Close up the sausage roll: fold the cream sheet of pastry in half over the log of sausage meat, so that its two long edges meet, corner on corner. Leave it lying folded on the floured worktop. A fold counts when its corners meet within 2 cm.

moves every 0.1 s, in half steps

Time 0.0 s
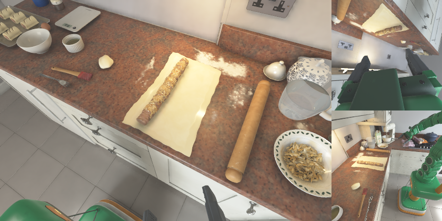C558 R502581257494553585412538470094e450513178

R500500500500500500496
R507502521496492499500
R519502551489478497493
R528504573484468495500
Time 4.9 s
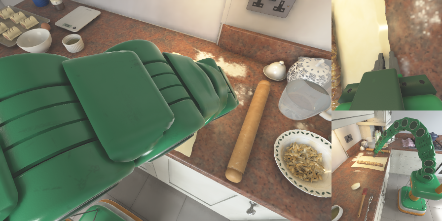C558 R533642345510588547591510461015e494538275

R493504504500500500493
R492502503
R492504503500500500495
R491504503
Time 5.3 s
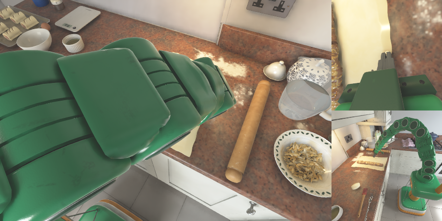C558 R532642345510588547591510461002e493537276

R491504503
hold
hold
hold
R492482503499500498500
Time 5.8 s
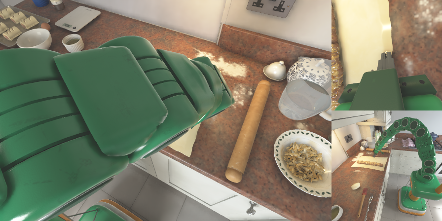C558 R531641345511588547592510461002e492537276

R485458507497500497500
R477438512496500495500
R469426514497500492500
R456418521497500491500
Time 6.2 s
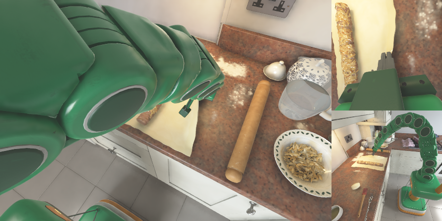C558 R526627348516588545592504460002e482527278

R444420527495502491500e408440533
R435428538495502491500e399450544
R428440551495500491500
R424458563495500491500
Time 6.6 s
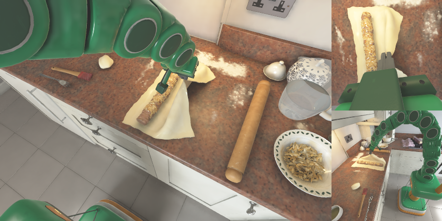C558 R513614356522588541591496459002e461516287

R421474568497500491500
R414492564497500491500
R409508557496500489500
R413532550496502489500
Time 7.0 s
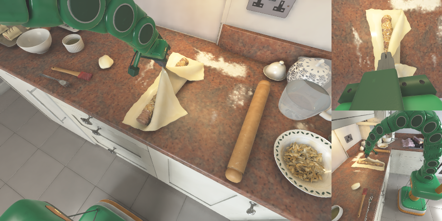C558 R493613371531587538590486459002e439517300

R425548542497502491500
R455534523498500494500
hold
hold
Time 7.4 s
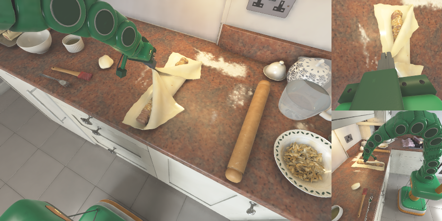C558 R485619375534587536589482459002e427522308

R501498502
R499504503
R489528506499500498500
R480556509497500497500
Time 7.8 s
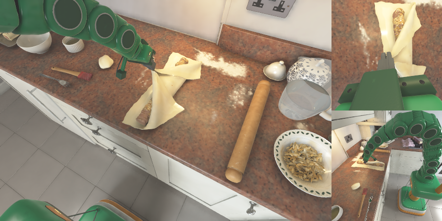C558 R483623376535587536589481459002e426524309

R482572508496500495500
R489574504498500494500
R494562500
R496548499499500498516
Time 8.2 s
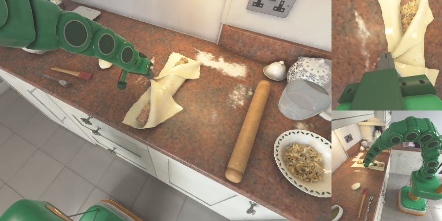C558 R481637377537586534589478459002e423534316

R496528499
R496510501
R494500502
R494500502
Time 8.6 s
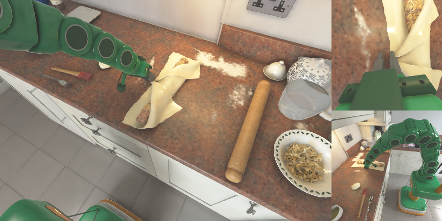C558 R480640377538586534588477459018e422536318

hold
hold
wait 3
R498500501
hold
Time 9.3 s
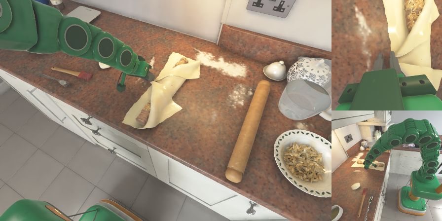C558 R480640378538586534588477459018e422536318

hold
hold
R497472499506500511504
R496440501509500520512
R512422504507500521500
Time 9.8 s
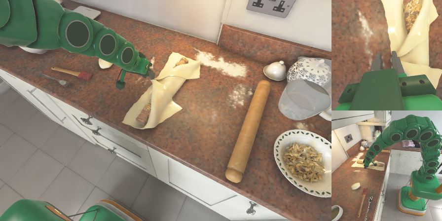C558 R479634378531587537590485458030e428530314

R532420506503498516506
R556430509503494514500
R575446515502492512500
R591470514500492513500
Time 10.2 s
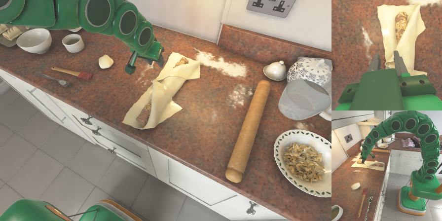C558 R490620380520590539592496461036e444522307

R599486518500492513500
R600498515501494510500
R598502510501494510500
R595518502501494510500
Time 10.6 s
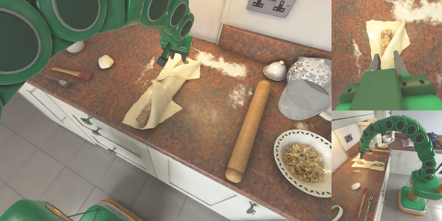C558 R509617383511591540594503466036e468528308

R589534496503496508500
R577550491500496506500
R566548491501496504500
R537536492
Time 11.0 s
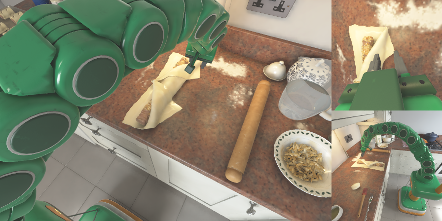C558 R529627381503592540595510470036e486539308

hold
R498498501500500500500
hold
R501504502
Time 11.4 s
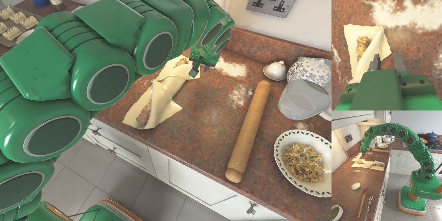C558 R530628381502592540595510470036e488540308

R506524513500502500500
R509544522
R508552516
R505552509502502499500
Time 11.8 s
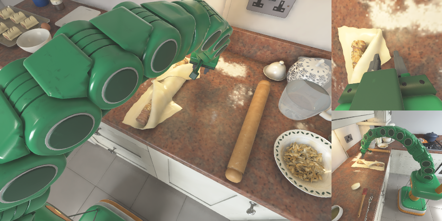C558 R532636384502592539595511469036e490546311

R501542504
R499530503
R498514501
hold
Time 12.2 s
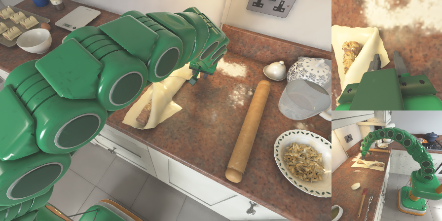C558 R532642385503591540594510469036e490549312

hold
R496508499498500501493
R492508501499500503486
R490508501
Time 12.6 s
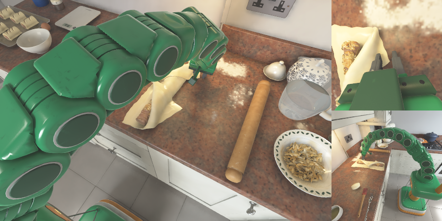C558 R532642384504592540594509468028e490549313

R487506504501500502492
R487506504
R491506503501498502493
R491504503
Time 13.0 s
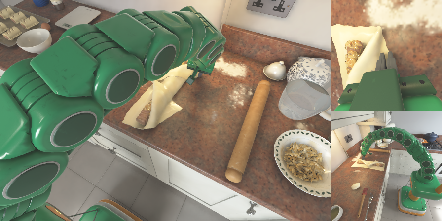C558 R530642385503591540594510469006e489549313

R491506503
R491506503500500500495
R490504501
R492506501
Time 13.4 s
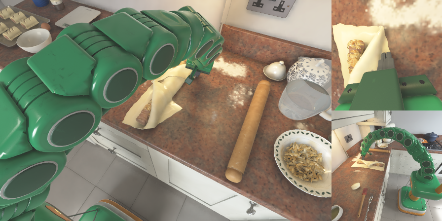C558 R529642386503591541595510469001e488548313

hold
hold
R501502497498500501512
R507500496498500501524
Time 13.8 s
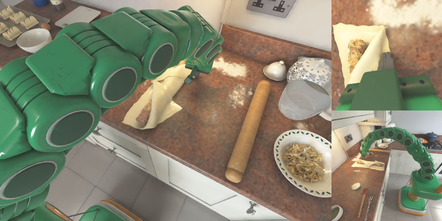C558 R528642385503592540595510469004e488548313

R508498493
R508498493500500500518
R508502493
R508502493
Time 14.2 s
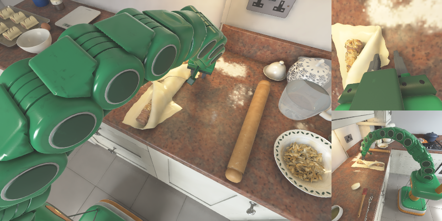C558 R530641384503592540595510469036e489548312

R505500496
hold
hold
R501500504494510502500
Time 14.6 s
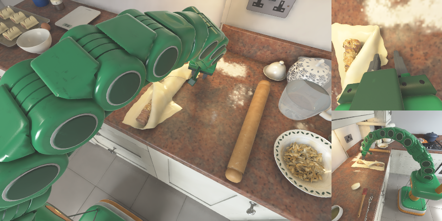C558 R531642384503592540595510469036e490548312

R502502506491516505500
R501506504493512504500
R503508501498504501500
R503508501
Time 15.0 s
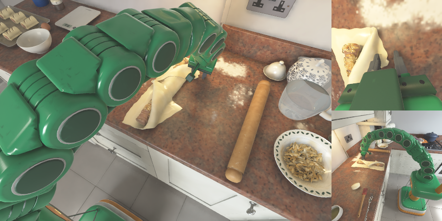C558 R531642384504594535591510461036e489550315

hold
hold
R502498499500510500500
R502488499501522502500
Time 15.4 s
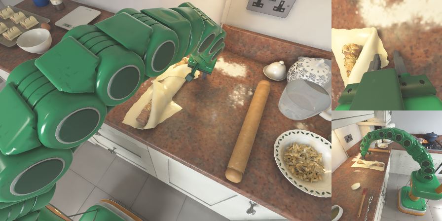C558 R531642384506594534590510458036e488549315

R501482496501540502500
R502486493500556500500
R499494492500564500500
R499500490499568503500
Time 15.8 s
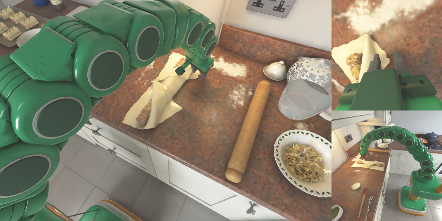C558 R532640383518594530568510427036e481545317

R499502490499566503500
R499504492500560500500
R498508494500544500500
R497512497501526502500
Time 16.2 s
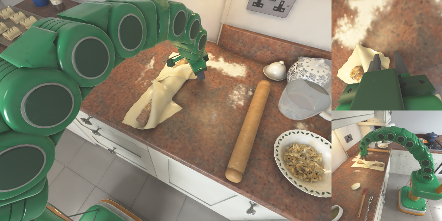C558 R532641381528594519531510405036e474547321

R499516496500512500500
R499516498
hold
hold
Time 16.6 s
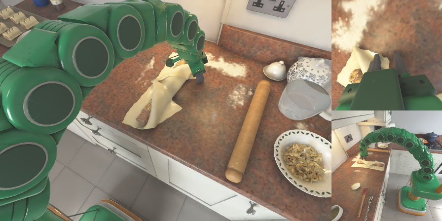C558 R532642381530594518525510404036e474548322

R494510502501500502493
R491508503501500502486
R489508510
R491506511503498501492
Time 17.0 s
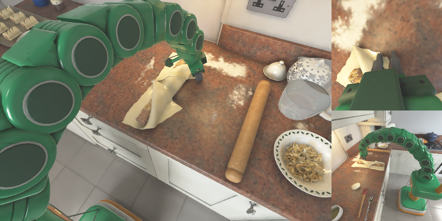C558 R531642381530594517525509404023e473548323

R493506511
R496506508501500502493
R497506509
R498506507
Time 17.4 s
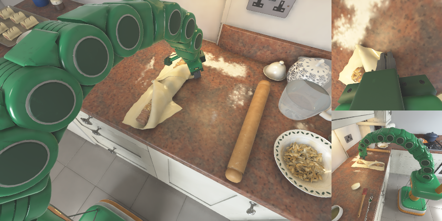C558 R530642383529594518526510404006e473549324

R498506507501500502495
R496506508
R497506505
hold
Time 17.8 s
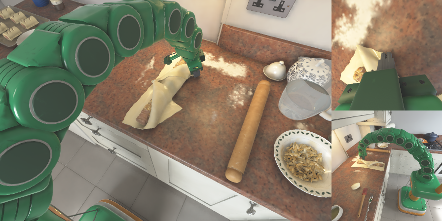C558 R530642384529594518525510404002e473549324

hold
R499488509499496498500
R498470513498492494500
R495450516498488494500
R489440518497484492500
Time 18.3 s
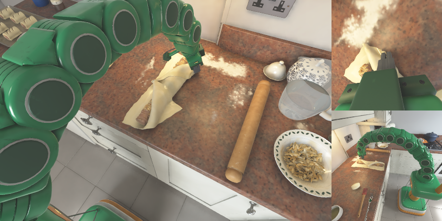C558 R529636386531593518531508405002e471546324

R482432521495482491500
R471426520494480489500
R459426522496480489500e454468496
R451428529496478489500
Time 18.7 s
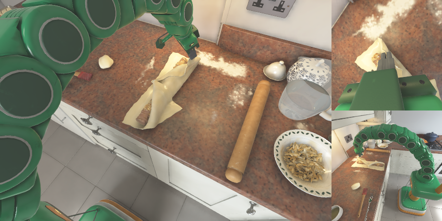C558 R523621391535591520544502410002e463539324

R441448538496476489500
R432470550498476488500
R435492564498476488500
R444506573498476488500
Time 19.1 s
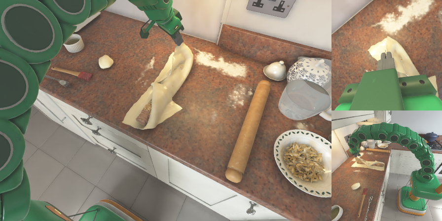C558 R509613402540589524559495420002e451538328

R449528574500478487500
R456538565503480489500
R473528540502486493500
R492510513
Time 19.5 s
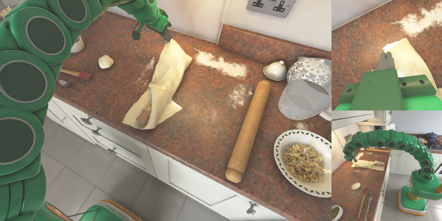C558 R500619415543586529569490429002e446546334

hold
hold
hold
hold
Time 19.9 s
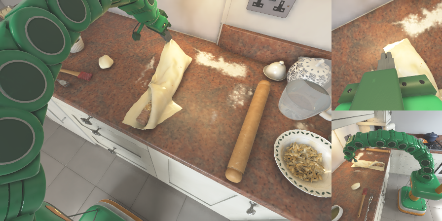C558 R500620415543585530570490429002e446546334

hold
hold
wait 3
R509516522501496497500
R521534544501492497500
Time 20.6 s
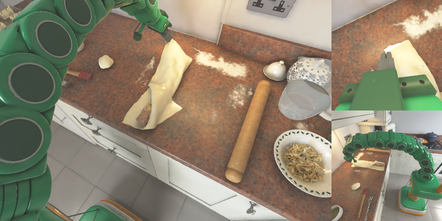C558 R502622418543585530570489430002e448548335

R522546547501490496500
R517546539504490494500
R510556524504490494500
R507554515503490495500
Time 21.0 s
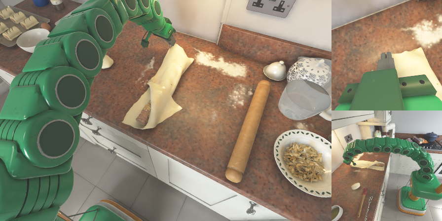C558 R505634425543584534575487435002e454560340

R504548501501492496500
R505538490501494496516
R502520493501496497500
R496506501
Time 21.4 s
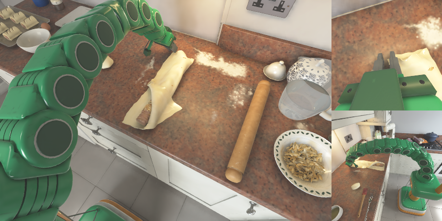C558 R506640424544582535577486438018e454564340

R495498504
R497498503
R499498503
hold
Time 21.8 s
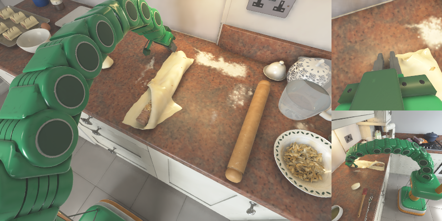C558 R505640425544582536577486438018e453564341

hold
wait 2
R497472503504500505503
R494442502508498510509
R496428489506490513500
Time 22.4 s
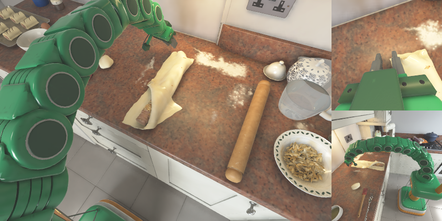C558 R504632425539583539578492439027e454559339

R499430471504480511504
R503444457499472509500
R500456449496468506504
R502472442496466506500
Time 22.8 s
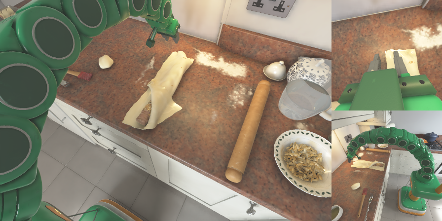C558 R504621415525585546590497457035e456544329

R501476439494466506500
R501486432494466506500
R500494424494466506500
R498496412491466505500
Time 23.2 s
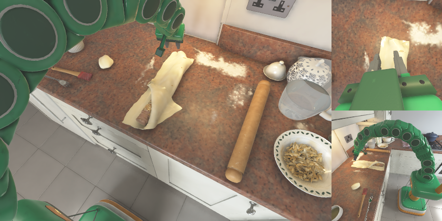C558 R504618402511587549598500478035e462534318

R498496406491466505500
R498502399492466507500
R502500398492466507500
R504500398489468506500e534478443
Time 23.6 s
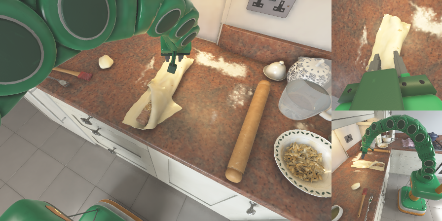C558 R504617379494589546600503507035e469526303

R505504395489468506500e531484448
R510510398491466503500e538492449
R514518403491466503500
R516528408489468504500
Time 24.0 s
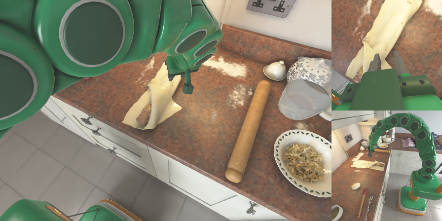C558 R506619357482591538595506530035e477523291

R520536413491470503500
R519542418491470503500
R518540427491474503500
R512528454494484502500
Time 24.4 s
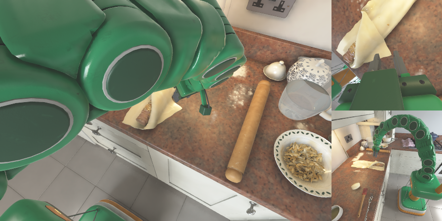C558 R509627342474592529587510548035e486526284

hold
hold
hold
R495526510498498501500
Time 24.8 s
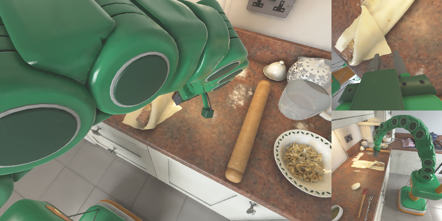C558 R509628341473592528586510549035e487527284

R490550520498496501500
R490556516500496500500
R496550508
R499540504
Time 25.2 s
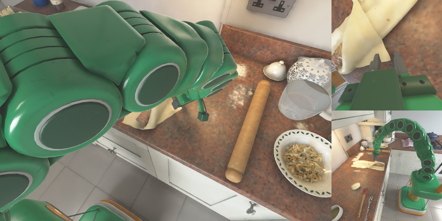C558 R508639344472592527585511551035e490534289

R500530500
R499516498
hold
hold
